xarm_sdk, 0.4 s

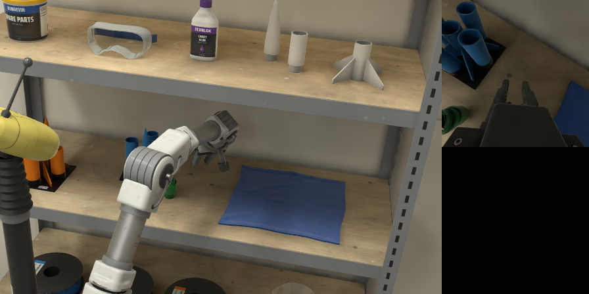R 524 406 65, 13 61 -78, 98 -22 -1, 25. Camera -306 -872 930, 51 72 -47, 83 -55 6
arm.set_servo_cartesian([523.7, 405.6, 64.9, -179.4, -38.3, 76.9])
arm.set_gripper_position(265)

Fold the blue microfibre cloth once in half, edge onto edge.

arm.set_servo_cartesian([610.5, 390.5, 59.8, -180.1, -37.0, 59.9])
arm.set_gripper_position(339)
